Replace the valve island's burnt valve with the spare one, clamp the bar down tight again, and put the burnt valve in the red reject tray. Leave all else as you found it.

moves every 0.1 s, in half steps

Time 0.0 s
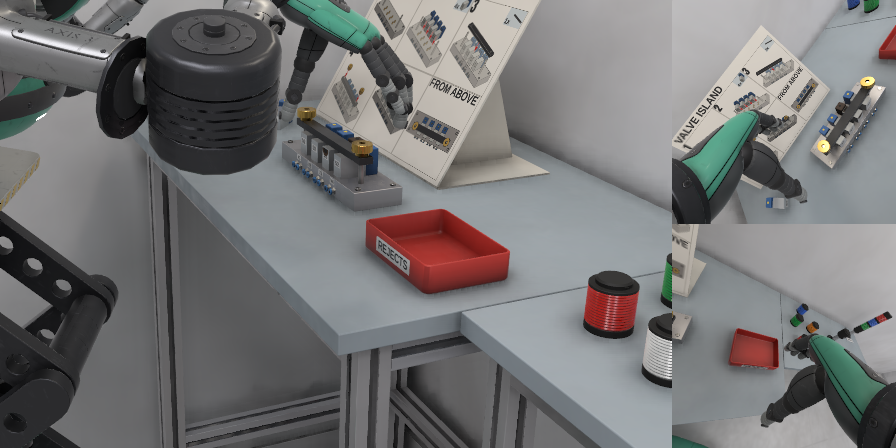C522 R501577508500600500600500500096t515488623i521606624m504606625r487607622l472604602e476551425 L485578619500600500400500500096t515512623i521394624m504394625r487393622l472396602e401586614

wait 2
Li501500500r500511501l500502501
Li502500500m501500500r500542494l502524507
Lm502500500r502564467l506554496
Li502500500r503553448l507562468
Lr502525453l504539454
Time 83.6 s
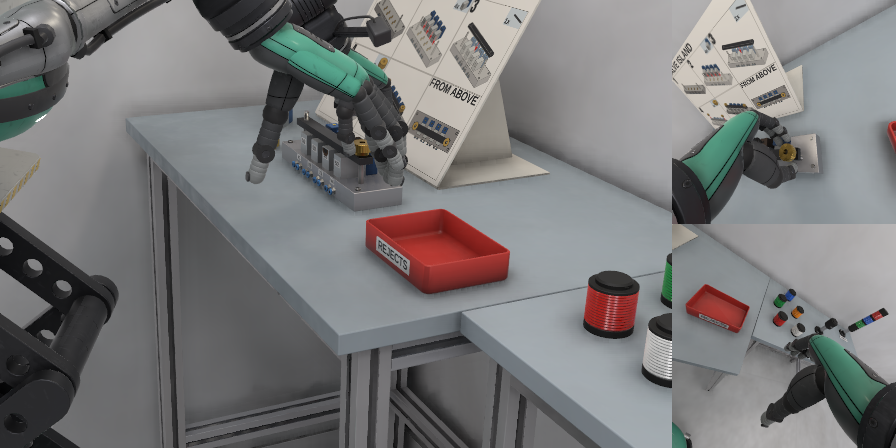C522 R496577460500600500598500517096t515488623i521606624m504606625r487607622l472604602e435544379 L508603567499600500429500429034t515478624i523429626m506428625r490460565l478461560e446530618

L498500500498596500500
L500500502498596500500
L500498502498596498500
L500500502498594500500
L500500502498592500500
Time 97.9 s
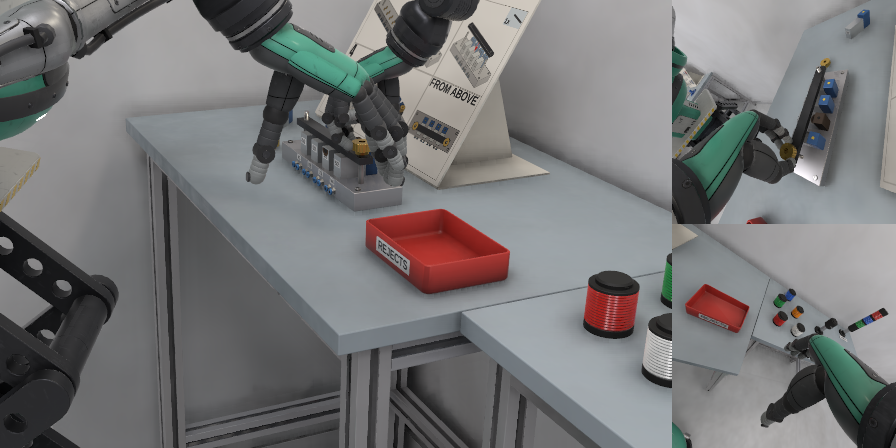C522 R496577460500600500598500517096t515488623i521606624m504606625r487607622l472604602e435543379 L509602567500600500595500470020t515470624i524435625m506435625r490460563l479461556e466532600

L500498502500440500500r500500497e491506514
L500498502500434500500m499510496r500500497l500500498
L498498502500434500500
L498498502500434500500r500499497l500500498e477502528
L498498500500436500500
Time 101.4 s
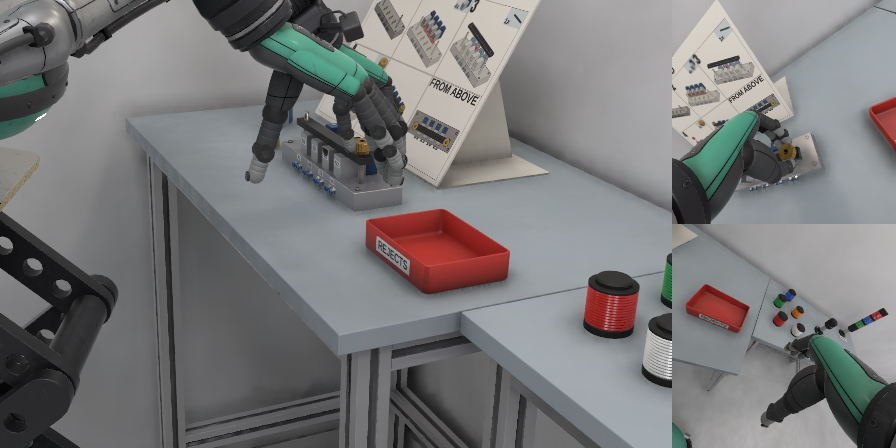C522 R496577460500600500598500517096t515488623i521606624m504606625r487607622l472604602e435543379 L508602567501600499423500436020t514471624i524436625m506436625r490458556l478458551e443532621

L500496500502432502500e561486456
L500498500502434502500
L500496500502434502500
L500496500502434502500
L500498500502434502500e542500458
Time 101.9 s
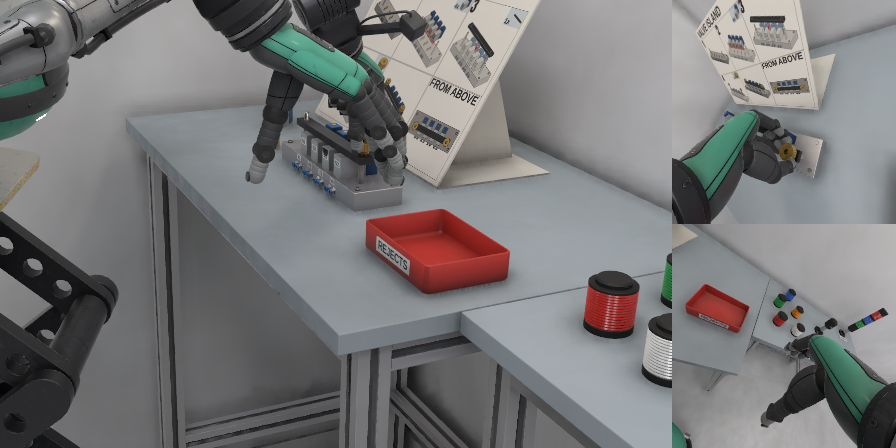C522 R496577460500600500598500517096t515488623i521606624m504606625r487607622l472604602e435543379 L508602567501600499472499404020t514470624i524435625m506435625r490458556l478458551e456531611

L500496500502434502500
L500496500502434502500e533496462
L500496500502450502500e523488472
L500496500502476500500
hold
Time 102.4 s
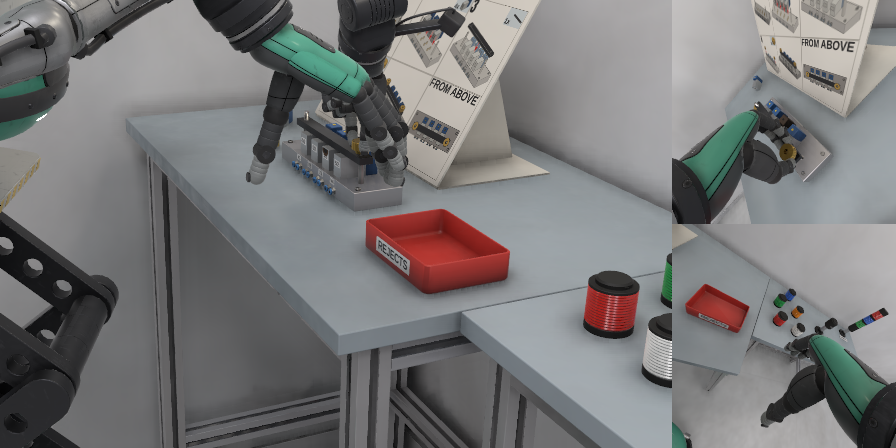C522 R496577460500600500598500517096t515488623i521606624m504606625r487607622l472604602e435544379 L508602567500600500518500402020t514470624i524435625m506435625r490458556l478458551e462530604

hold
Lt504479494m500509497r500499500
Lt502490498i499505499m500504499
Lt500501500i500499500m499500500r500501500
Lm500499500r500501500
L500498500t500501500i500498500m500498500
Lt500501500i500498500m500498500
Lt500503500i500497500m500497500
Lt501506500i500495500m500495500r500502502l500500503
Lt501505500i500496500m501496500r500501506l500501503
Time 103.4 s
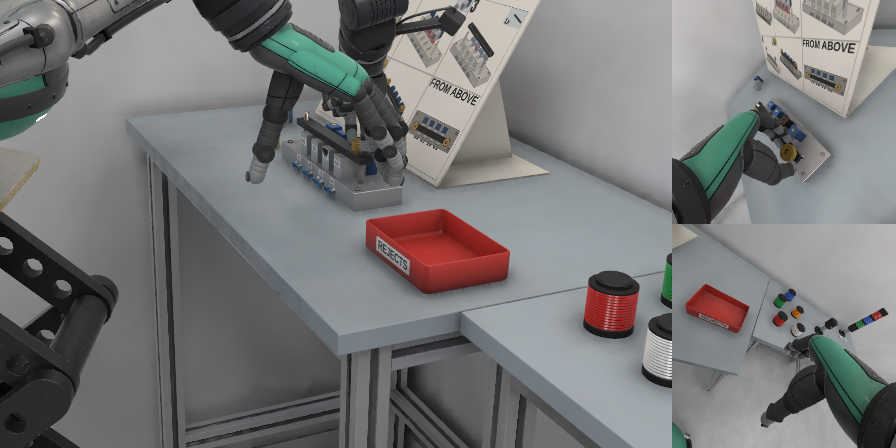C522 R496577460500600500598500517096t515488623i521606624m504606625r487607622l472604602e435544379 L508602567500600500518500402030t514475625i524431626m506431625r490459557l478459551e462530604

Lt501503500r500501506l501502506
Ll500501503
Lr500500502l501502503
Lr500500502l501501503
L500500500500524500500r500500502
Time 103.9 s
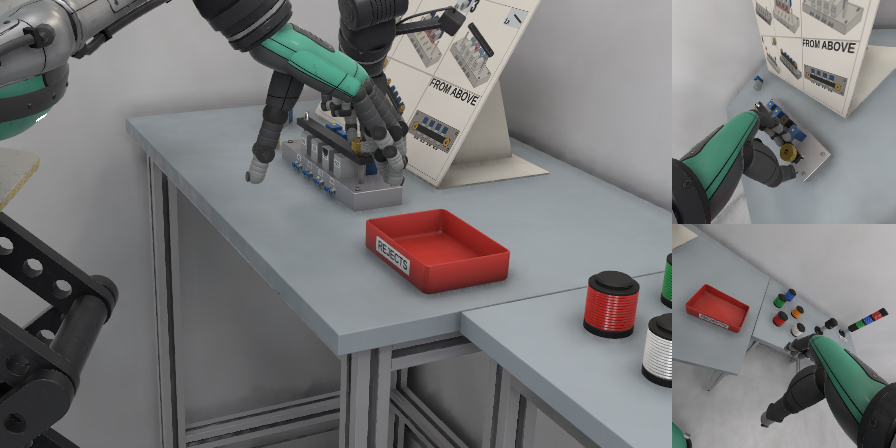C522 R496577460500600500598500517096t515488623i521606624m504606625r487607622l472604602e435544379 L508602567500600500518500402035t515478625i524428626m507428625r490460563l479461557e462530604

L500500500500560500500r500500502
L498498502500586500500r500500502l500500501e460486540
L498498502500596500500l500500501
L498498500500596500500
L498500500500596500500e430504556
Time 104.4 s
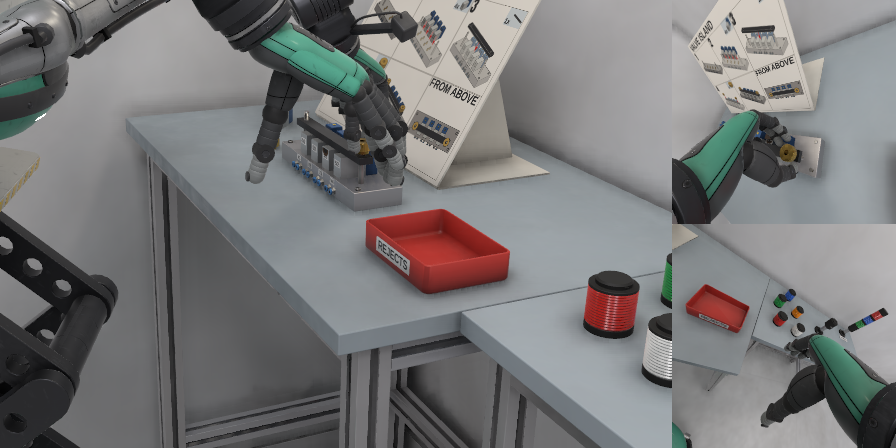C522 R496577460500600500598500517096t515488623i521606624m504606625r487607622l472604602e435543379 L508602567500600500449500414035t515478625i524428626m507428625r490460566l479461559e452528614

L498500502500596500500
L498500502498596500500e407534557
L498500502498596500500
L500500502498596500500
L500498502498596500500
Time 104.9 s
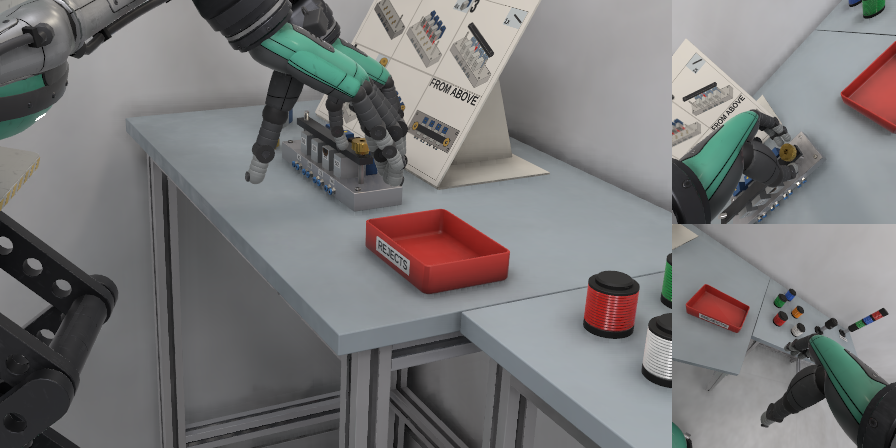C522 R496577460500600500598500517096t515488623i521606624m504606625r487607622l472604602e435543379 L508602567499600501401499484035t515478625i524428626m507428625r490460566l479461559e430535627

L500500502498594500500
L500500502498590500500
L502498502498586500500
L503498503498584500500
L503498503498582500500
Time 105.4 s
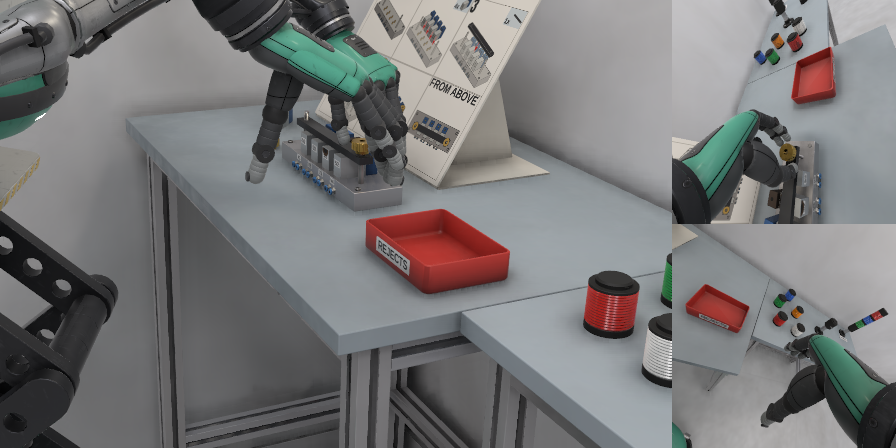C522 R496577460500600500598500517096t515488623i521606624m504606625r487607622l472604602e435543379 L508602567500600502421499561035t515478625i524428626m507428625r490460566l479461559e421538629

L502500502498582502500
L502500500498588502500
L502500498498594502500
L502498498498596502500
L500498498498596502500e575490466
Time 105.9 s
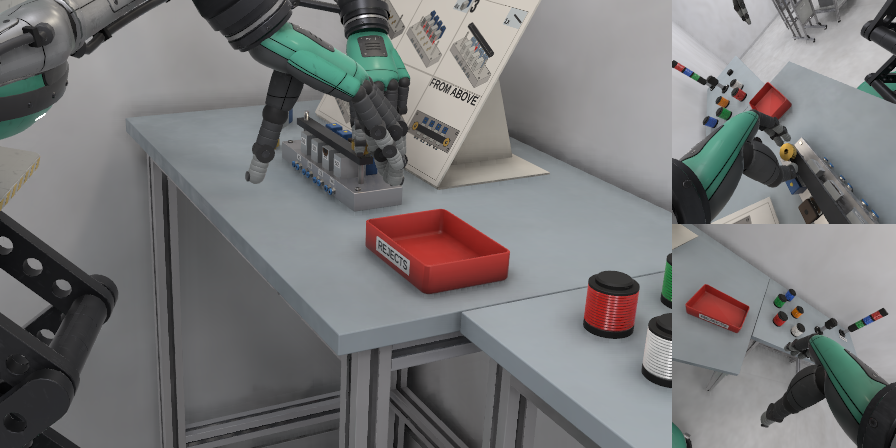C522 R496577460500600500598500517096t515488623i521606624m504606625r487607622l472604602e435543379 L508602567500600501489499599035t515478625i524428626m507428625r490460566l479461559e435537625

L500498498500598502500
L502498498500598500500
L502500498500596500500e575494447
L500500500502596500500
L500498500502596500500
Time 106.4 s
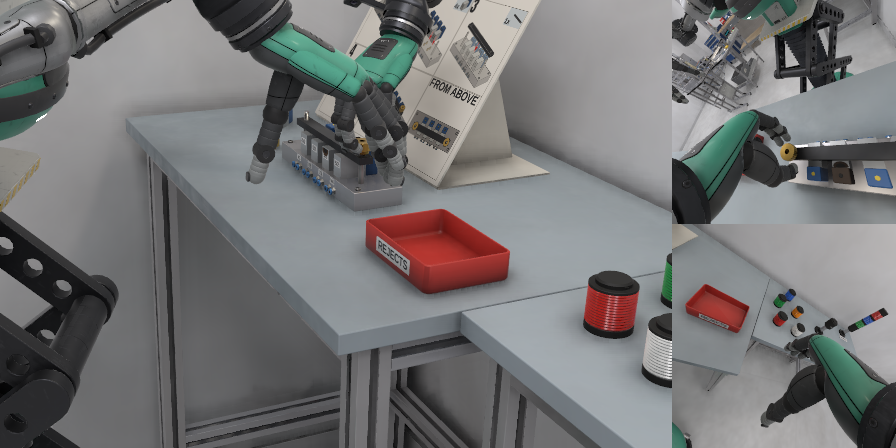C522 R496577460500600500598500517096t515488623i521606624m504606625r487607622l472604602e435544379 L508602567501600499569500572035t515478625i524428626m507428625r490460566l479461559e454535613

L500500500502598502500e554486442
L500500500502598500500
L500498500504596501500e537484453
L498500500504596501500
L500498500502592500500e519484471
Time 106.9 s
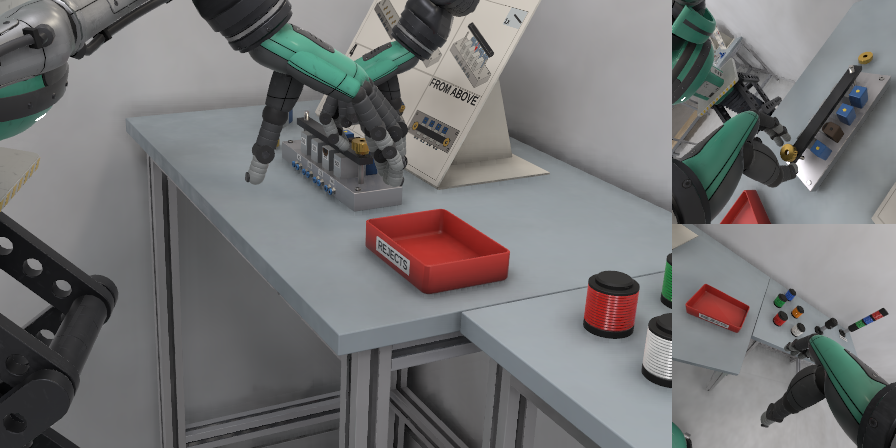C522 R496577460500600500598500517096t515488623i521606624m504606625r487607622l472604602e435544379 L508602567500600499600500494035t515478625i524428626m507428625r490460566l479461559e465533602

L502498500502562498500
L500498500502526498500
L500500500
Lt500496500i500503500m500503500
Lt500494500i500506500m500505500
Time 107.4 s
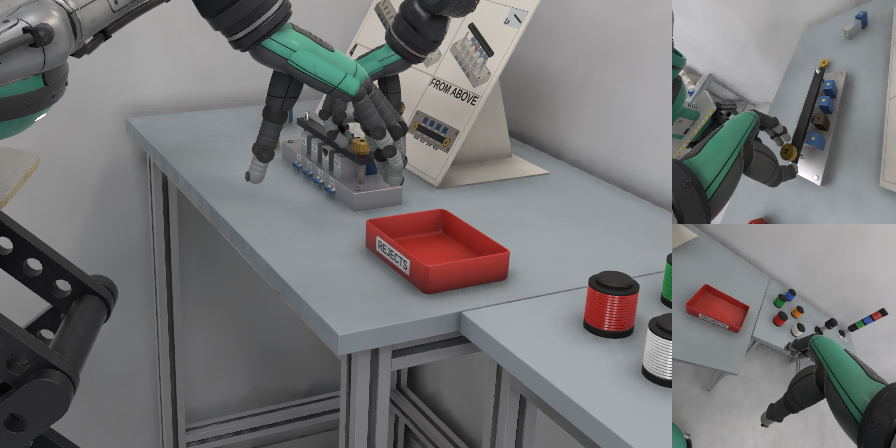C522 R496577460500600500598500517096t515488623i521606624m504606625r487607622l472604602e435543379 L509602567500600500594500466034t515478625i524429626m507429625r490460566l479461559e466531599

Lt500494500i500506500m500505500
Lt500494500i500506500m500505500
Lt500495500i500502500m500506500
Lt500499499i500502499m500501499
Lt501492497i499506498m500504498r500500499l500499499
L500500500t501484494i499510497m499507496r500500497l500500498
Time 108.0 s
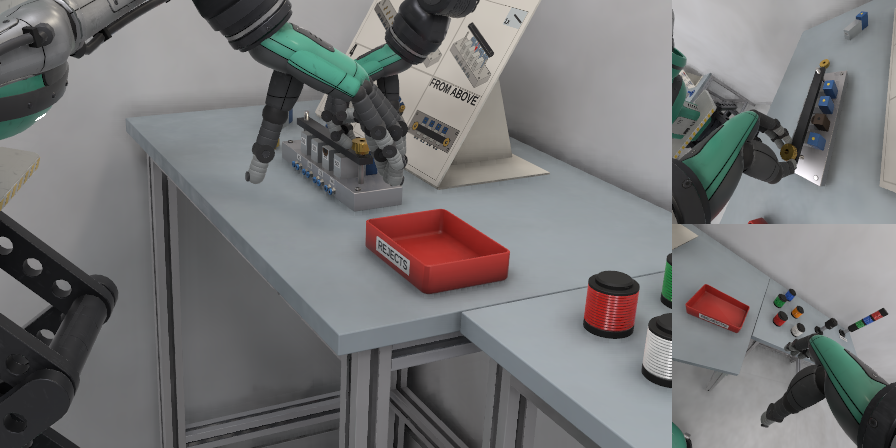C522 R496577460500600500598500517096t515488623i521606624m504606625r487607622l472604602e435543379 L508602567500600500594500466023t515472624i524434626m507434625r490460566l479461559e466531599

L500500500500498500500t501484496i499509498l501500497
L500498500500476500500r500500497l501499497
L500498500500450500500t501485496m500507498r500500497l501499497
L500498500500438500500i498509498
L498498500500436500500t502485495i498509497r500500497l500500498e485508521
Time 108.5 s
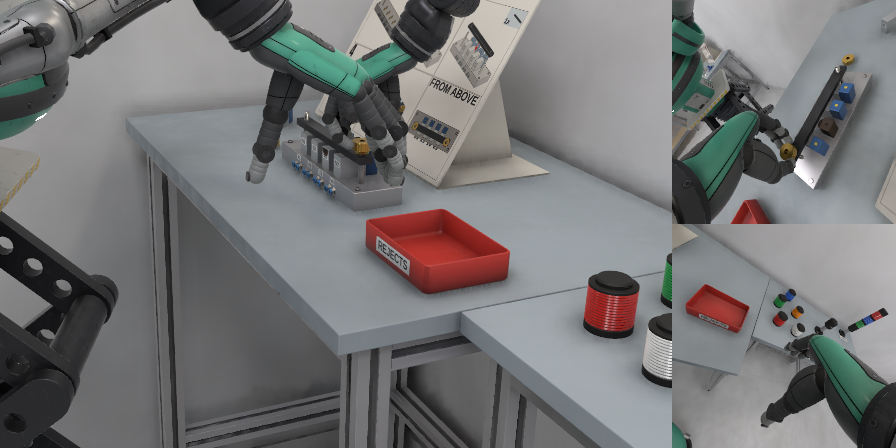C522 R496577460500600500598500517096t515488623i521606624m504606625r487607622l472604602e435543379 L509602567500600500600500495021t515470624i525435626m506434625r490460561l479460555e465533601

L498500500500434500500t502484495m500508497l500500498
L500500500498434500500i498510497r500499497l500500498e477502528
L500498500498434500500t503483495r500499497l500499498
L500498500500434500500
L500498500500436500500t503482494r500499498l500499499
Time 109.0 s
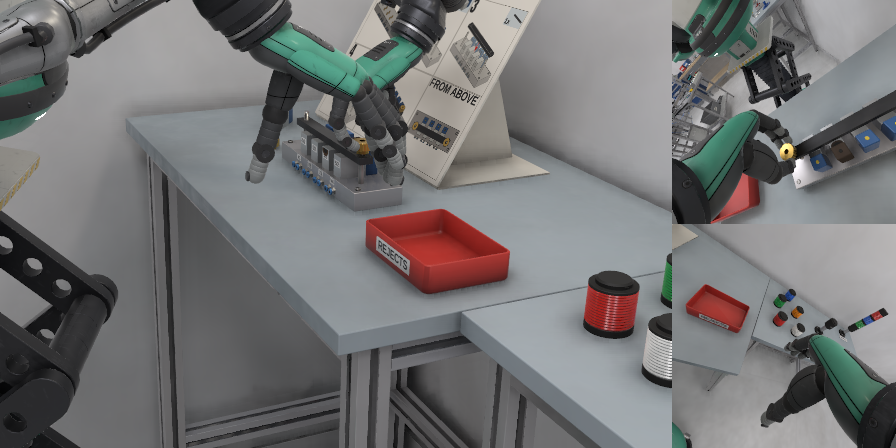C522 R496577460500600500598500517096t515488623i521606624m504606625r487607622l472604602e435543379 L508602567500600500585500552020t515471624i524435625m506435625r490459557l479459552e459534608

L498498500498436500500i498510497l500499499e461502538
L498498500498434500500t502481494m499508497r500499499
L498498500500434500500i498511497r499498499
L498498500500436500500e451498536
L500498500500436498500t502480494m500508497
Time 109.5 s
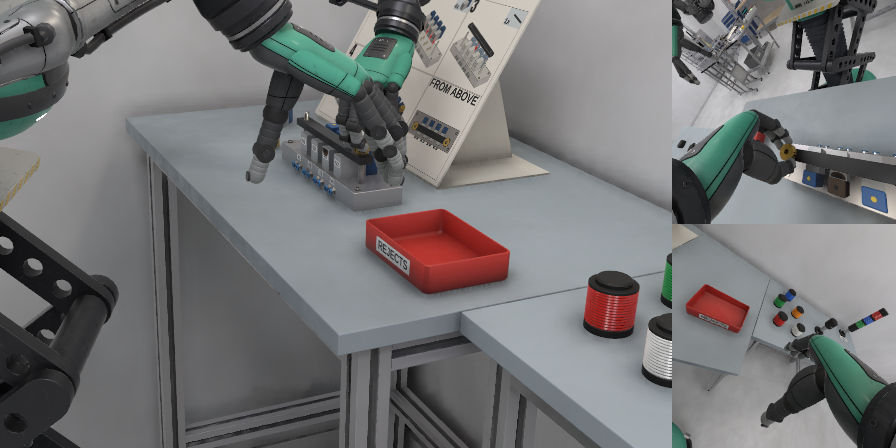C522 R496577460500600500598500517096t515488623i521606624m504606625r487607622l472604602e435543379 L508602567500600500542500591020t515470624i524436626m506435625r490457556l478458551e448535618

L500498500498434498500t503480493
L500498500498434500500
L500498500500436500500
L500498500500436500500e450500524
L500498498500434498500
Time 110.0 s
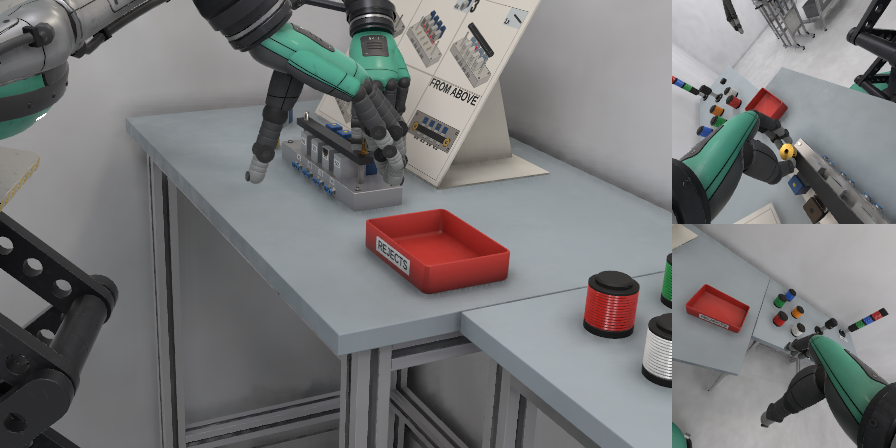C522 R496577460500600500598500517096t515488623i521606624m504606625r487607622l472604602e435543379 L508602567500600500484500599020t515470624i524435626m506435625r490457556l478458551e434536625

L500498498500434498500
L500498500500434500500
L500498500498434500500
L500498500500434500500
L500498500500434500500
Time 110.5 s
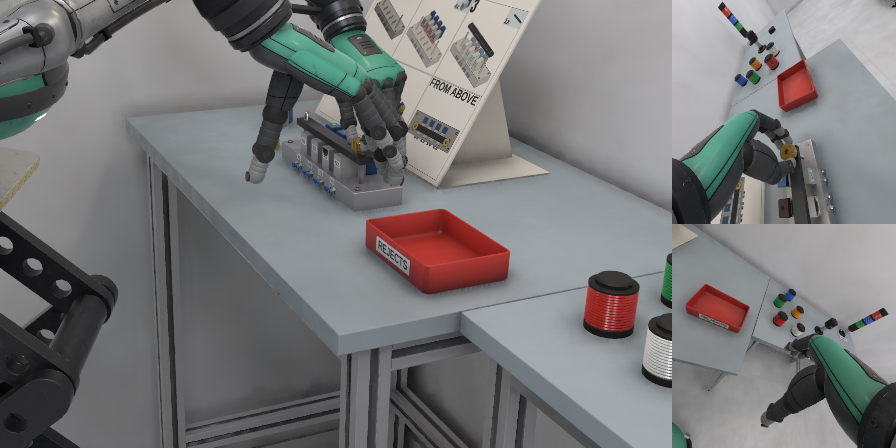C522 R496577460500600500598500517096t515488623i521606624m504606625r487607622l472604602e435543379 L508601567500600500431500573020t515471624i524436626m506435625r490457556l478458551e423538629

L500498498500434500500
L500498498500434500500
L500498498500434500500
L500498498500434500500
L500498500502434500500e530484494
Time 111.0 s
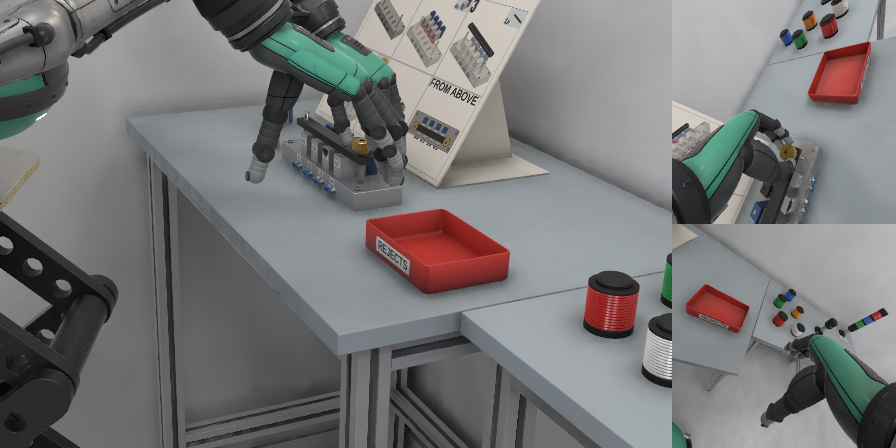C522 R496577460500600500598500517096t515488623i521606624m504606625r487607622l472604602e435543379 L508601567500600499402500522020t515471624i524436626m506435625r490457556l478458551e422539629

L500498500502434500500
L502498500502432500500
L500498500500432500500
L500498500502434500500
L502498500502434502500e571474465
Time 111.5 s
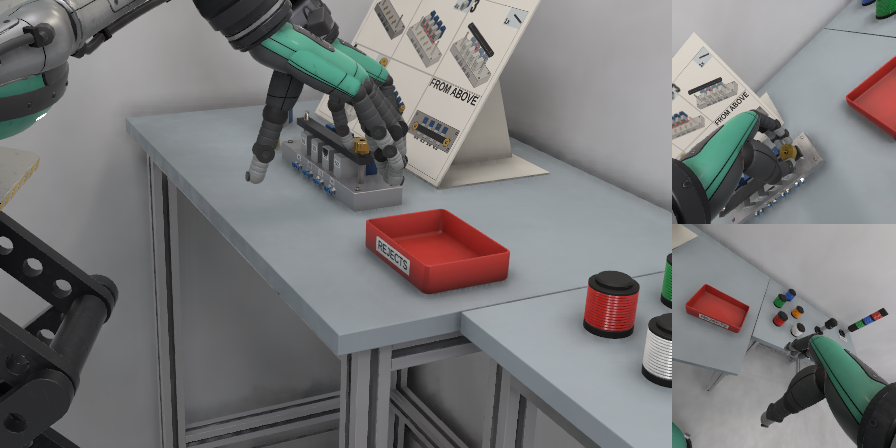C522 R496577460500600500598500517096t515488623i521606624m504606625r487607622l472604602e435543379 L508601567501600499407501464020t515470624i524436626m506435625r490457556l478458551e434534625

L502498500502434502500i497511496
L500498500502434502500
L500498500502432502500
L500498500502432502500e559488458
L500498500502434502500
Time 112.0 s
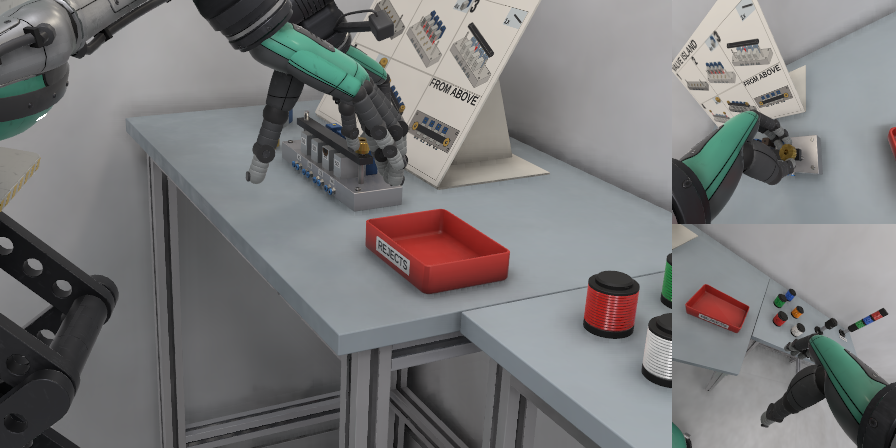C522 R496577460500600500598500517096t515488623i521606624m504606625r487607622l472604602e435543379 L508601567501600499443500418020t514471624i523436625m506435625r490457556l478458551e450530616

L500498500502434502500
L500498500502432502500
L500498500502432502500e539502462
L500498500502434502500
L500496500500438502500e528486465
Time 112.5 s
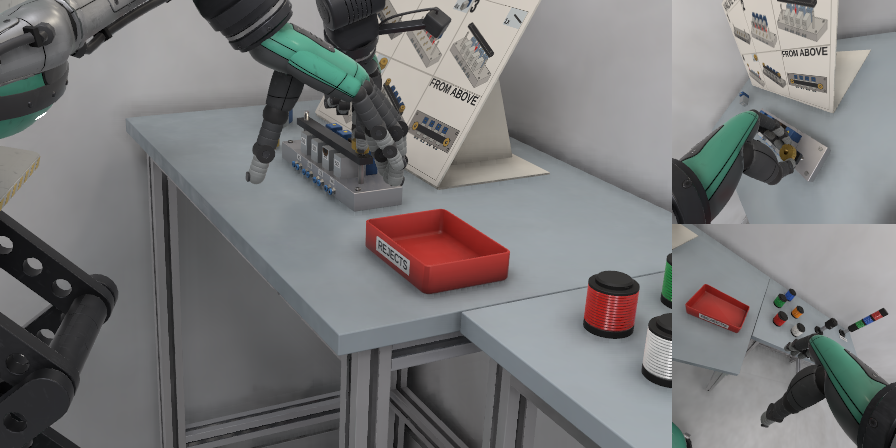C522 R496577460500600500598500517096t515488623i521606624m504606625r487607622l472604602e435543379 L508601567501600500499500400020t514471624i523436625m506435625r490457556l478458551e460531607

L498496500500458502500
L498496500500482502500
hold
hold
hold
hold
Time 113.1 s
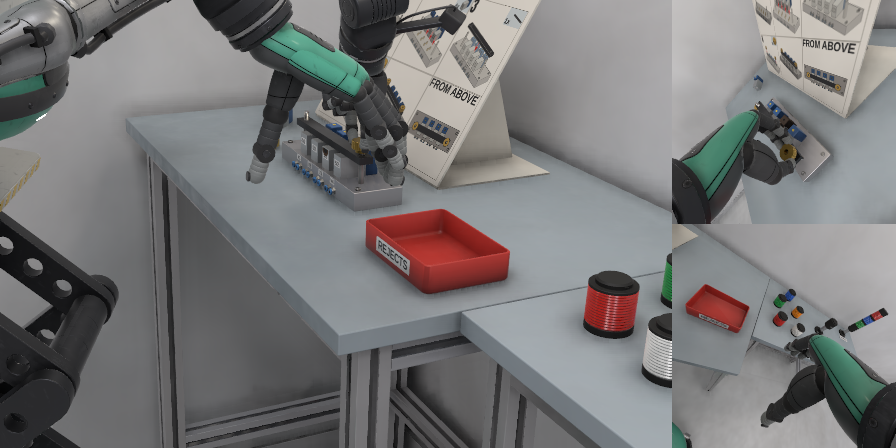C522 R496577460500600500598500517096t515488623i521606624m504606625r487607622l472604602e435543379 L508601567500600500518500402020t515471624i523435625m506435625r490457556l478458551e462529604

L498494500
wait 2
Lt502484495i499510497m500507497
Lt501494499i500504499m500503499
Lt500501500i500499500m500499500
Lt500501500
Lt500501500i499498500m500498500
L498498500t500502500i499498500m500498500
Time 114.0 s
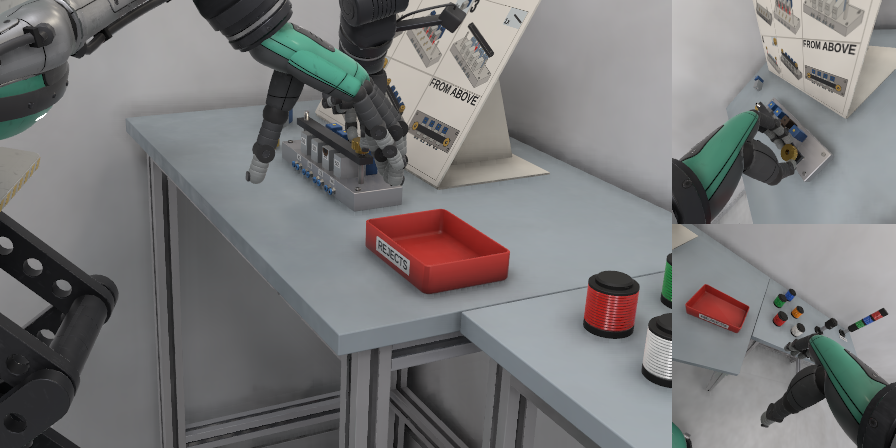C522 R496577460500600500598500517096t515488623i521606624m504606625r487607622l472604602e435543379 L508601567500600500518500402025t515473624i523433626m506433625r490457556l478458551e462529604

Lt500505500i500495500m500495500r500501501l500500501
Lr500502504l500502504
Lr500501503l500501503
Lr500502506l501502505
L500500500500504500500r500500504l501500503
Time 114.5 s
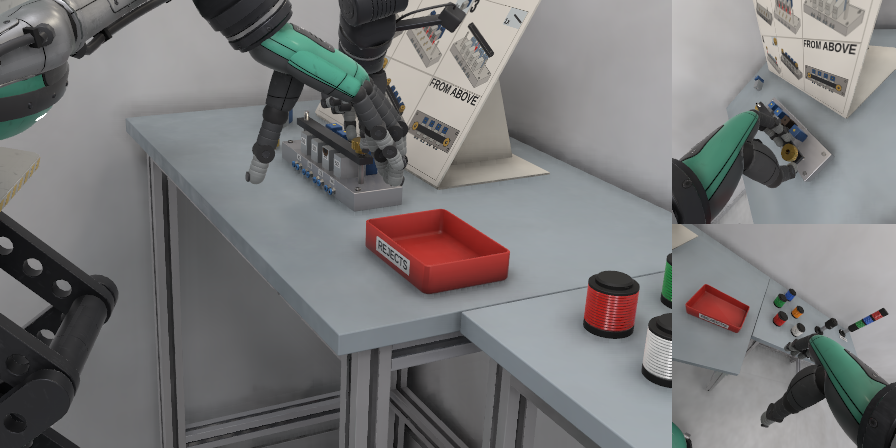C522 R496577460500600500598500517096t515488623i521606624m504606625r487607622l472604602e435543379 L508601567500600500518500402034t515477624i523428626m506429625r490459560l478460555e462529604

L500500500500534500500r500500504l500500503
L500500500500570500500r500500502l500500502e474488527
L498498502500592500500r500500502
L496498501500596500500r500500502l501500501
L496500501500596498500r500500502l501500501e437498554
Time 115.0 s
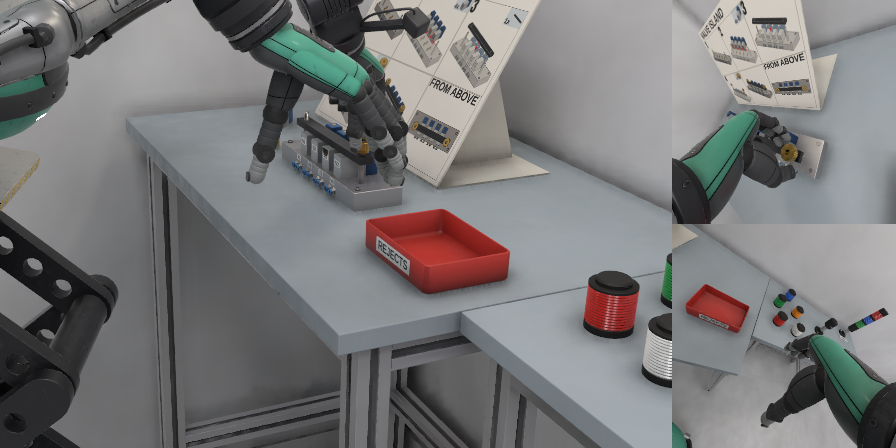C522 R496577460500600500598500517096t515488623i521606624m504606625r487607622l472604602e435543379 L508601567499600500460500409034t515478624i523428626m506429625r490459564l478460558e454528612

L498500500500596498500
L500498500500596500500r500501501
L500500500500596500500l500501501
L500498502498596500500
L500498502498596500500
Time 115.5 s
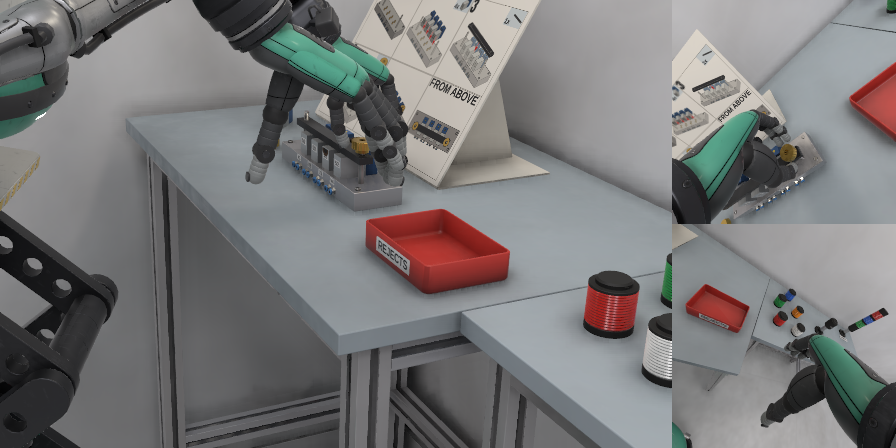C522 R496577460500600500598500517096t515488623i521606624m504606625r487607622l472604602e435543379 L508601567499600501404499472034t515478624i523428626m506428625r490460566l478461560e433533626

L500500502498594500500
L500502502498592500500
L499502504498588500500
L501500504498586500500
L502498502498584500500
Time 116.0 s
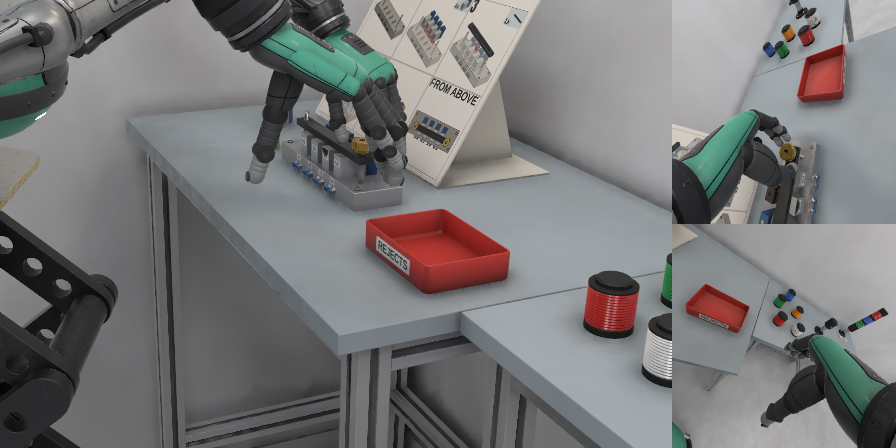C522 R496577460500600500598500517096t515488623i521606624m504606625r487607622l472604602e435543379 L507601567500600502414499552034t515478624i523428626m506428625r490460566l478461560e421538629

L504498501496582501500
L502498500498584502500
L502498500498590502500
L502498500498596502500
L502500498498596502500
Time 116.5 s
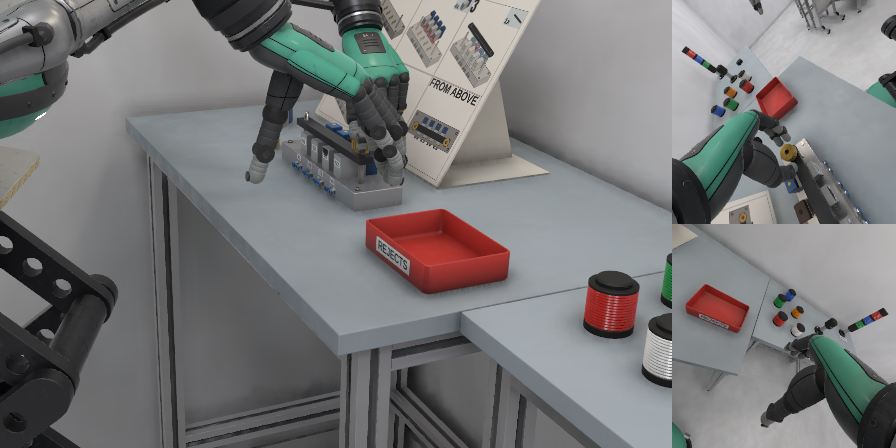C522 R496577460500600500598500517096t515488623i521606624m504606625r487607622l472604602e435543379 L508601567500600501477499597034t515478624i523428626m506428625r490460566l478461560e432536626

L500500498498596502500
L500500498500596500500e579492456
L500498498500598500500
L500498498502598500500
L500500498502596502500e568496443
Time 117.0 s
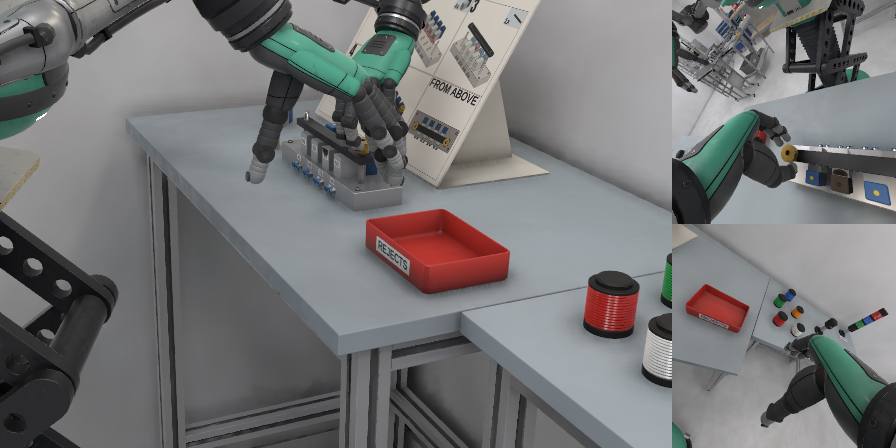C522 R496577460500600500598500517096t515488623i521606624m504606625r487607622l472604602e435543379 L508601567501600499560500580034t515478624i523428626m506428625r490460566l478461560e451535615

L500500500502596502500
L500498500502596500500e553484444
L500500500502596500500
L502498500502596500500e532482456
L500500500502598500500
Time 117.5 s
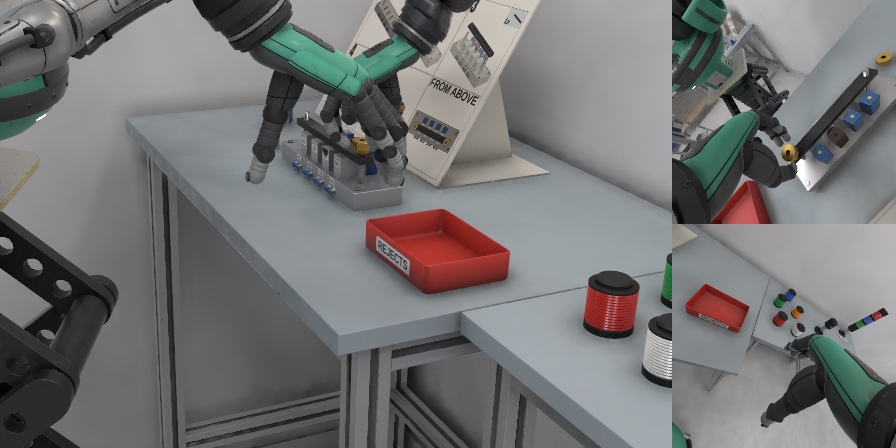C522 R496577460500600500598500517096t515488623i521606624m504606625r487607622l472604602e435543379 L508601567500600499600500506034t515478624i523428626m506428625r490460566l478461560e464532603

L500498500502586498500
L500500500502550498500
hold
L500500502502502500500
Lt500496500i500505500m500504500
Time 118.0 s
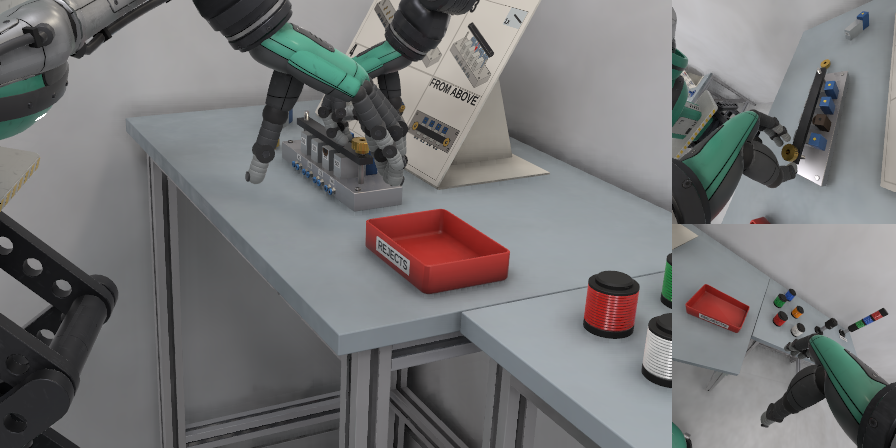C522 R496577460500600500598500517096t515488623i521606624m504606625r487607622l472604602e435543379 L508601567500600499594500467034t515478624i523428626m506428625r490460566l478461560e466531600

Lt500495500i500506500m500505500
Li500506500
Lt500496500i500506500m501505500
Lt500496500i500506500m501505500
Lt500501500i500501499m500505500
